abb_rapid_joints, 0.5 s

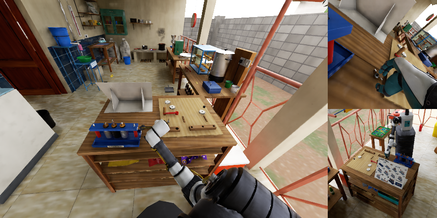R joints 10 15 106 -11 -77 39, 493 -370 827, 11 -5 -99, 79 -60 12, 30, tips 15 24 124, 24 69 125, 6 69 125, -10 40 65, -21 40 59. Torso joints 320. Base. Head -40 36. Camera 85 -60 1432, 59 -52 -62, -64 -76 3
MoveAbsJ [10.2,14.6,105.8,-11.4,-77.2,39.3], vmax, fine, tool0;
g_MoveTo 30.0;
Set_thumb [15.4,24.1,124.2];
Set_index [23.8,69.1,125.0];
Set_middle [6.0,69.2,125.0];
Set_ring [-9.8,40.4,65.2];
Set_little [-21.1,39.8,58.7];
Set_torso [319.5];
Set_base [0.0,0.0,0.0];
Set_head [-40.1,35.5];

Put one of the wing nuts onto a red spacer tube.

MoveAbsJ [16.0,9.9,99.7,-19.7,-84.0,47.3], vmax, fine, tool0;
g_MoveTo 30.2;
Set_thumb [15.5,23.9,124.2];
Set_index [24.1,70.0,125.2];
Set_middle [5.9,69.1,125.0];
Set_ring [-9.9,40.3,65.3];
Set_little [-21.3,38.8,59.6];
Set_base [0.1,-0.2,0.0];
